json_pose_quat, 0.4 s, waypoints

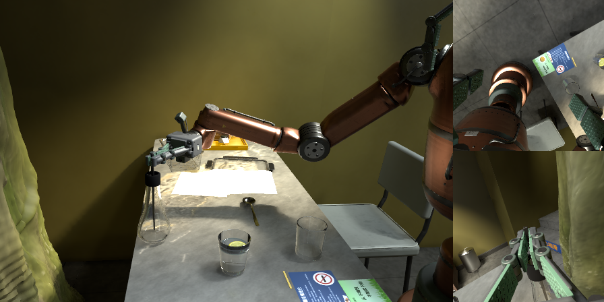R 590 -748 985, 98 21 -1, 21 -98 0, 5. L 505 -75 1271, 0 0 -100, 0 -100 0, 138. Camera 1224 -25 1329, -76 -57 -31, -61 79 4
{"right": {"position": [0.590, -0.748, 0.985], "rotation": [0.072, -0.708, -0.075, -0.698], "gripper": 0.005}, "left": {"position": [0.505, -0.075, 1.271], "rotation": [0.001, -1.000, -0.001, 0.001], "gripper": 0.138}}

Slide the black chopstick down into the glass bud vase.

{"right": {"position": [0.590, -0.748, 0.979], "rotation": [0.069, -0.712, -0.077, -0.695], "gripper": 0.000}, "left": {"position": [0.505, -0.074, 1.272], "rotation": [0.000, -1.000, 0.000, 0.000]}}
